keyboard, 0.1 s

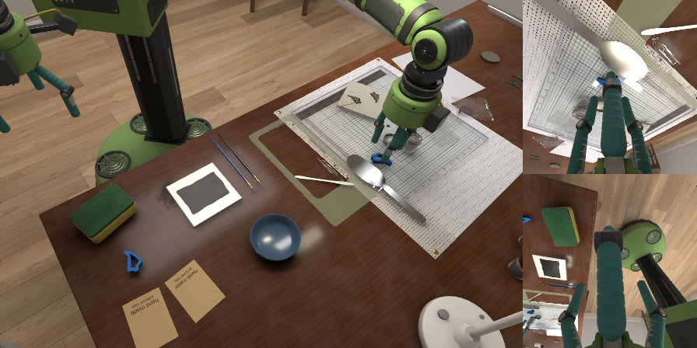R -336 395 402, 0 100 0, -99 0 14, 102. L 281 504 447, 1 100 0, -98 0 -20, 45. Camera 559, 4 81 59, 100 -5 0

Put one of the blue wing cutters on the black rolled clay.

L> f4
